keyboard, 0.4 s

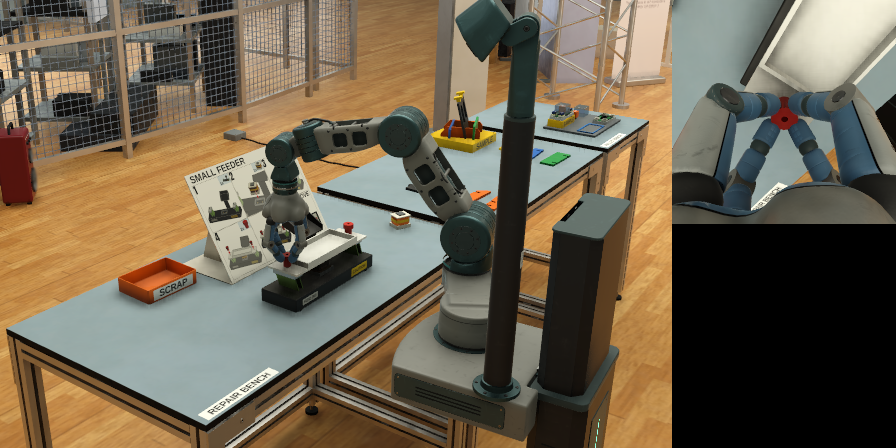R -115 860 1896, 1 100 0, 68 -1 -74, 19, tips 0 -18 157, 19 0 157, 0 20 158, -19 0 157. Base. Camera 995, 0 38 92, 100 0 0

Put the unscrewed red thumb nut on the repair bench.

> r7 q8 x15 thumb 0 -2 2 index 3 0 3 middle 1 3 3 ring -2 0 3
